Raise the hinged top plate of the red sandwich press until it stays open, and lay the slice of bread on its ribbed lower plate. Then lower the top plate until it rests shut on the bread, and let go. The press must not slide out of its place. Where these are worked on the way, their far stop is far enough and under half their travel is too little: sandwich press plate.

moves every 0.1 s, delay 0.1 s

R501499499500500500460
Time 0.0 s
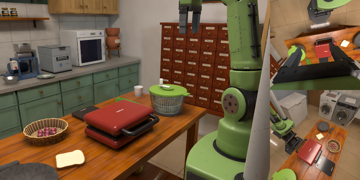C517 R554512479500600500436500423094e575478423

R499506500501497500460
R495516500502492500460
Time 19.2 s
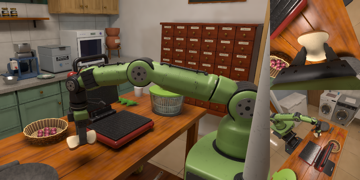C517 R446614448500600500540500408060e506539428

hold
hold
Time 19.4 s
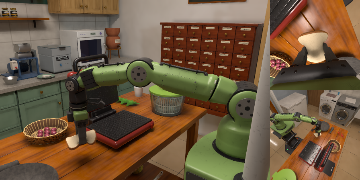C517 R446614448500600500540500408055e506539428

hold
R509498512500498500500
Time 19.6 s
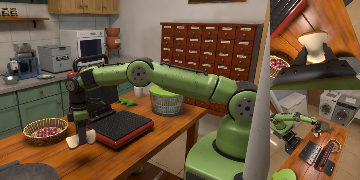C517 R446614448500600500540500408055e506539428

R517498524500495500505
R524497536499492500500
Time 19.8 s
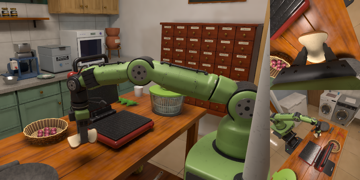C517 R448614451500600501542500409055e507538429

R528497543499490500500
R529497546500490500500
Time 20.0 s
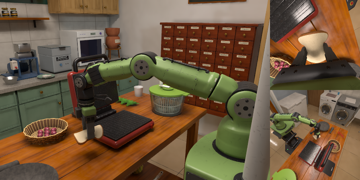C517 R453614460500600500548500412060e509535434

R529497545500490500495
R530497545500489500500
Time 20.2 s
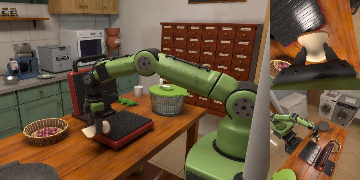C517 R459613470500600500554500416060e513533440

R530497546500489500500
R530497546500490500500
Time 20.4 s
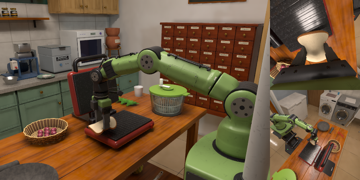C517 R465613479500600500561500421060e516533445

R530498546500490500500
R529500546500490500500
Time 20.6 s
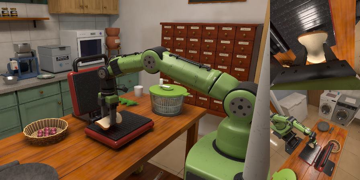C517 R471613489500600500567499426055e519533451

R528502543500490501500
R522510533500492501500
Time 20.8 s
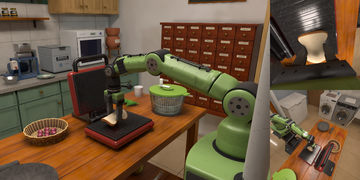C517 R477613499500600500573499431055e523537457

R515517521501495500500
R508521510501498500505
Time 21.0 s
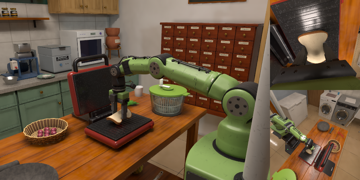C517 R481616506500600499576500435055e526541462

R503519504500500500539
R502512501500500500500
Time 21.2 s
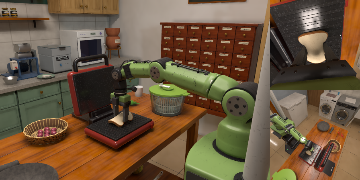C517 R482621508500600500577500436055e527546463

hold
hold
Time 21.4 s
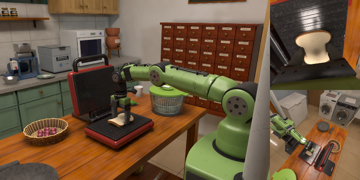C517 R482623508500600500577499436082e527550464

hold
hold
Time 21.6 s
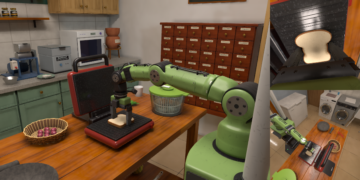C517 R482623508500600500577500436094e527549464

hold
R501499499
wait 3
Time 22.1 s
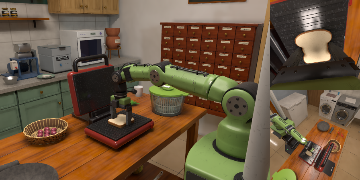C517 R482623508500600500577500436094e527549464

hold
R502499498
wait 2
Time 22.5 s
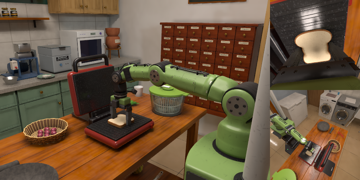C517 R482623508500600500577500436094e527549464

hold
R502485499
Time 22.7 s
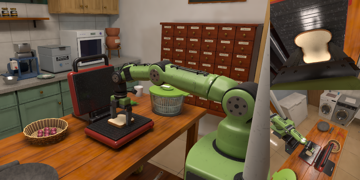C517 R482623508500600500577500436094e527549464

R501470499501500501500
R499456501503500504500
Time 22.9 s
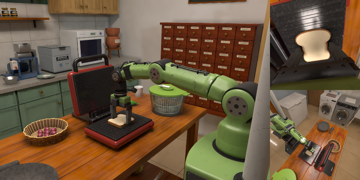C517 R482619508500600500577500436094e527547464

R497450503505500506460
R494451506508500510460
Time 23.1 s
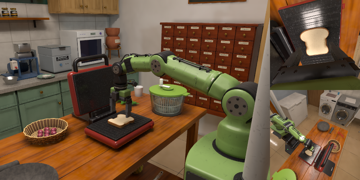C517 R481609508497600503577504436094e528539462

R491457507511500513460
R491463508512500514464e511457485
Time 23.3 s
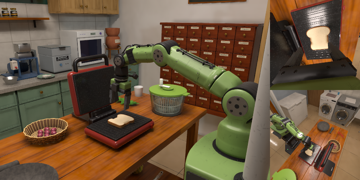C517 R479600510488599510576515437079e530529460

R490467508512500514500e512465486
R491469509512500514500e511472487
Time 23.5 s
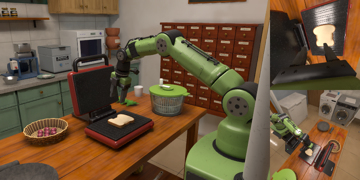C517 R477592512478596518574528439054e532519456

R490469509512500514500e509476487
R491469509512500515500e509478488
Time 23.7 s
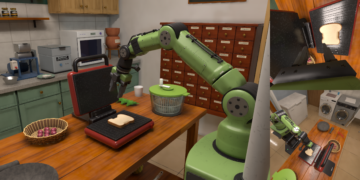C517 R475586514468591527570541442050e534513453

R491469508512500515500e509481489
R492470508512500514500
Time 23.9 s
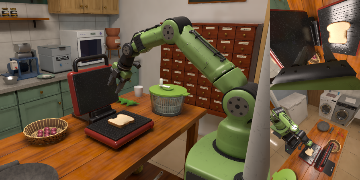C517 R472580516458584534565554446050e536508450

R491469508512500514500
R491468508512500514500
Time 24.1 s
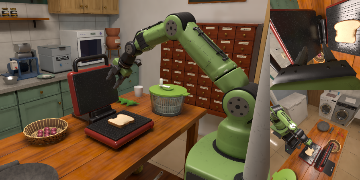C517 R470573517450576542559565452050e538504448

R490469508512500515500
R489469510512500515500
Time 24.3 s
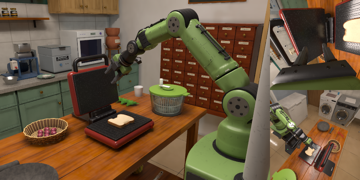C517 R468566519442566548551575458050e540501446

R488469511512500514500
R486470513512500514500
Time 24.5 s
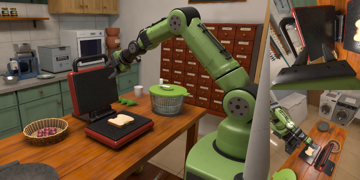C517 R465560521436555553543583465050e541500446

R483471515512500515500
R479474519512500515500
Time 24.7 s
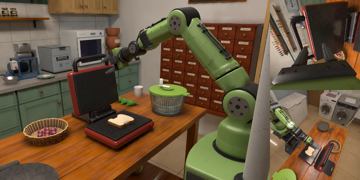C517 R462554524431543557534590472050e541500446

R476477521511500514500
R478483520510500511500
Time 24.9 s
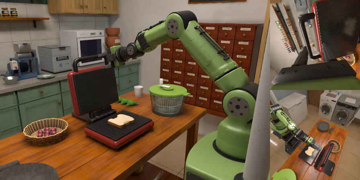C517 R456549529427531561524595480050e539503448

R482488516507500509500
R490493509504500505500
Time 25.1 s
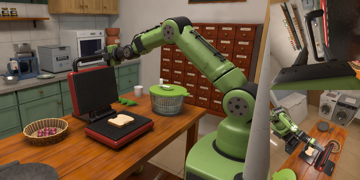C517 R451546533425521562517598487050e537508451

hold
hold
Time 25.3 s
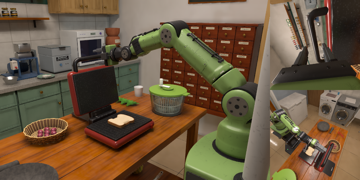C517 R449545534424518563514598489050e535511452

hold
hold
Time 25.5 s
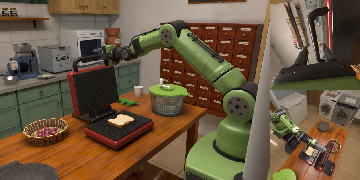C517 R450545534424518563514598489050e535511452

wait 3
R501499500
hold
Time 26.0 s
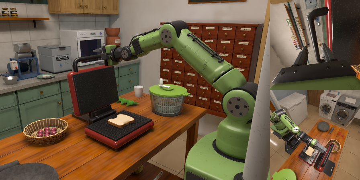C517 R450545534424518563514598489050e535511452

hold
hold
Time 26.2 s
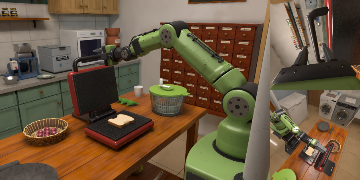C517 R449545534424518563514598489050e535511452

R495500505
R488502510
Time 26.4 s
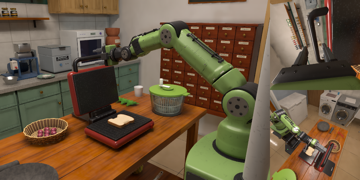C517 R449545535424518563514598489050e535511452

R484504514
R484503514
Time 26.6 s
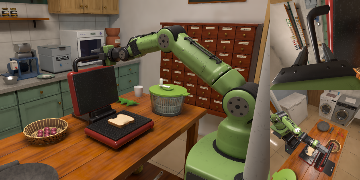C517 R446546537424518563514598489050e533515454

R487502512
R490501509
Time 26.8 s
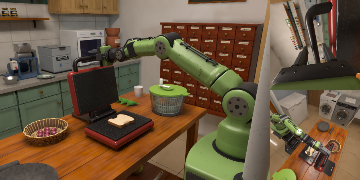C517 R442547541424518563514598489050e531522457

R495499505
hold
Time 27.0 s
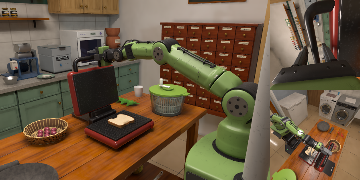C517 R440548543424518563514598489050e529527459

hold
R501498499500500501468
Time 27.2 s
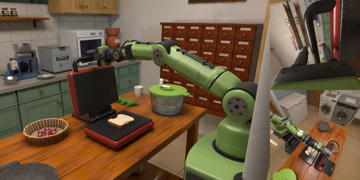C517 R439547543424518563514598489050e529529459

R501499499
R502499499
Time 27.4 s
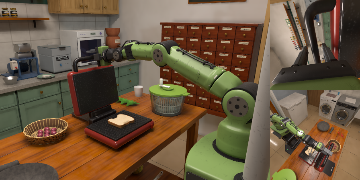C517 R439547543424517563513598489050e529529459

hold
hold
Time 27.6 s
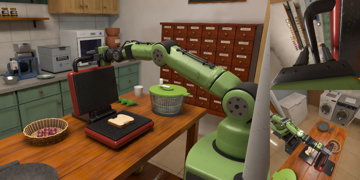C517 R439547543424517563513598489037e529529459

hold
R501498499500500500493
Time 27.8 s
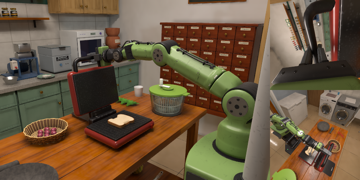C517 R439548543424518563513598488022e529529459

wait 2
R502498499501500500504
hold
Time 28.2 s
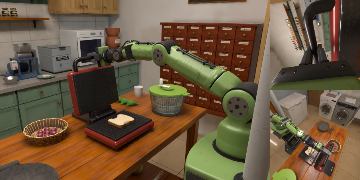C517 R439548543424518563513598488022e529529459

hold
hold
hold
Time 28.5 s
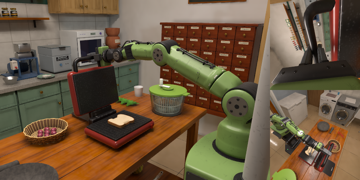C517 R439548543424517563513598489022e529528459

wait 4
R502497498
hold
hold
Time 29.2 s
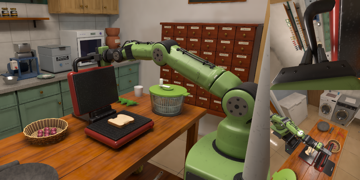C517 R440547543424517563513598489022e529528459

R512495490499500498500
R524493480497500496500
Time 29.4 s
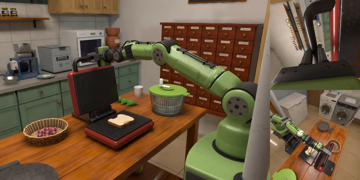C517 R440547542424517563513598489022e529528459

R536494469496500494500
R543496464495500493500
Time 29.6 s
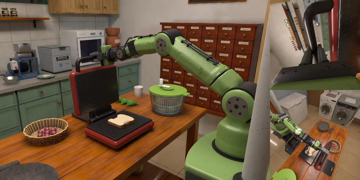C517 R446546537425521562516598486022e532519456

R545501462494500493505
R544504463494500492504
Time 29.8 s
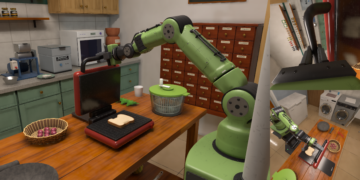C517 R455546529426527561520596483022e537507450

R543509464494500493500
R543513464494500493500
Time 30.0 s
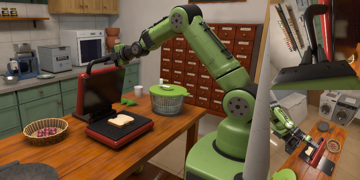C517 R465548522427533560525594479022e542498444

R542519465494500492506
R541522466494500493504
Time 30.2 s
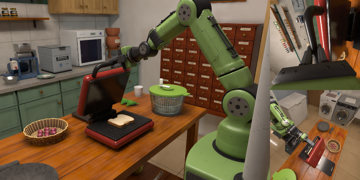C517 R474551514429539559530592475022e547492439

R540528467494500492500
R538532469493500491506
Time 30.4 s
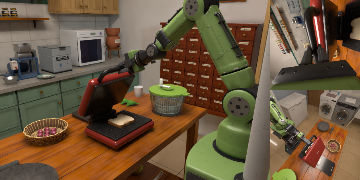C517 R482557507431545557534589471022e552488436

R535535471490500488504
R532538473488500486500
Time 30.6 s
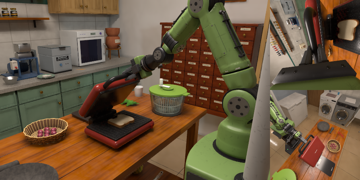C517 R490564501435552555540585467022e554486433

R530541475487500485500
R528544477487500485500
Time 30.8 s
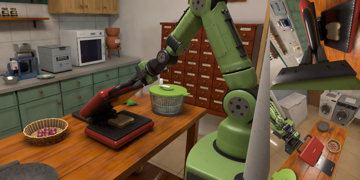C517 R497572495441563550549577460022e556485432

R525545480487500485500
R523548481487500485506
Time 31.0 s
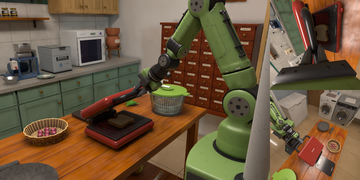C517 R503583490448574543557567453022e555486433

R520550484488500486500
R517550486489500488500
